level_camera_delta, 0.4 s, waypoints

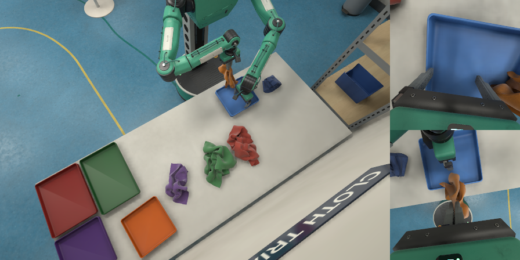R 190 1059 802, 6 99 -11, -85 0 -52, 2. L 278 1201 660, -3 100 4, -52 -5 85, 106. Base. Camera 2015, -1 94 35, 100 1 0

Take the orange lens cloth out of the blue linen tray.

R501490500498500499499 L506517497491499493502 B500500500
